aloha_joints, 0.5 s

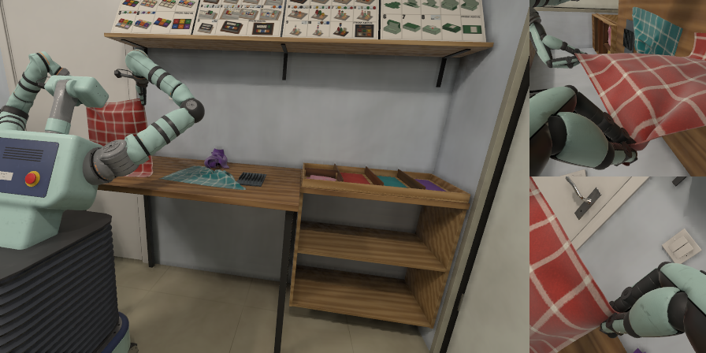R joints 145 75 -53 107 138 -116 88, 480 -120 1134, 18 8 -98, 90 39 19, 0, tips 13 38 105, 19 42 106, 5 37 104. L joints 121 72 -22 111 140 -110 12, 476 138 1132, 67 -2 -74, 0 100 -3, 0, tips 12 -33 105, 17 -39 104, 4 -39 106. Torso joints 53. Base. Camera -621 -838 1158, 95 13 -27, 15 -99 6
[2.111, 1.260, -0.390, 1.937, 2.442, -1.928, 0.212, 0.00, 0.012, -0.033, 0.105, 0.017, -0.039, 0.104, 0.004, -0.039, 0.106, 2.527, 1.302, -0.927, 1.873, 2.406, -2.018, 1.539, 0.00, 0.013, 0.038, 0.105, 0.019, 0.042, 0.106, 0.005, 0.037, 0.104, 0.053, 0.000, 0.000, 0.000]

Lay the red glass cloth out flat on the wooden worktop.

[1.905, 1.216, -0.340, 1.919, 2.322, -1.833, 0.098, 0.00, 0.015, -0.058, 0.095, 0.016, -0.026, 0.098, 0.004, -0.031, 0.101, 2.417, 1.252, -0.979, 1.824, 2.317, -1.987, 1.498, 0.00, 0.015, 0.061, 0.095, 0.015, 0.026, 0.098, 0.004, 0.033, 0.102, 0.053, 0.000, 0.000, 0.000]
